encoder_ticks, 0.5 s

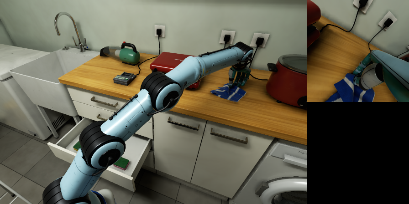R joints 78 42 12 37 12 53 -20, 493 -904 502, 0 -1 -100, 47 -88 0, 7, tips 18 42 148, 25 64 151, 5 69 149, -16 68 145, -35 73 131. Camera -63 -197 1000, 73 -29 -62, -38 -92 -2
2936,2530,2186,2471,2184,2647,1818,7,18,42,148,25,64,151,5,69,149,-16,68,145,-35,73,131

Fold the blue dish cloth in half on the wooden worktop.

2936,2529,2188,2473,2184,2644,1818,52,18,22,148,25,93,148,5,88,149,-15,88,145,-33,91,130
